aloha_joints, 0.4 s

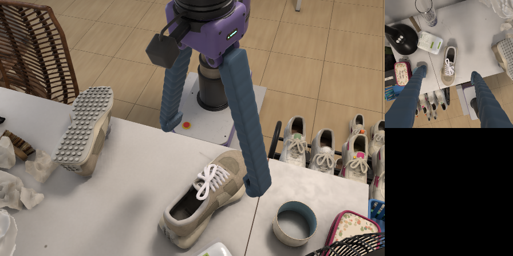R joints -18 39 90 0 50 41, 754 239 205, 1 0 -100, -39 -92 -1, 190. Torso joints 204. Camera 1029 338 695, -52 -25 -81, -34 94 -7
[-0.318, 0.689, 1.567, 0.002, 0.879, 0.714, 1.00, 0.204]

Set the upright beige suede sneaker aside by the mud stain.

[-0.334, 0.648, 1.585, 0.003, 0.909, 0.730, 1.00, 0.204]
